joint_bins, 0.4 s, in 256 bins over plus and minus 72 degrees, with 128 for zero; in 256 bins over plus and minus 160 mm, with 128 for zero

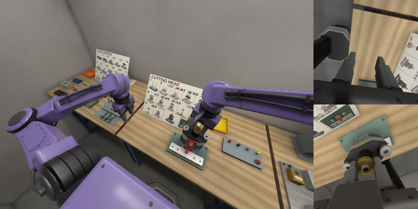R joints 149 4 45 104 -10 -69 89, 421 -7 228, 0 0 -100, -26 -97 0, 36. L joints 151 98 43 137 -37 -131 1, 336 334 200, 0 0 -100, 100 0 0, 42. Torso joints 786. Base. Camera 120 38 652, 59 33 -73, 49 -87 0

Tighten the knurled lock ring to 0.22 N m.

142 111 114 128 157 134 191 68 128 128 128 128 128 128 128 114 128 128 128 128
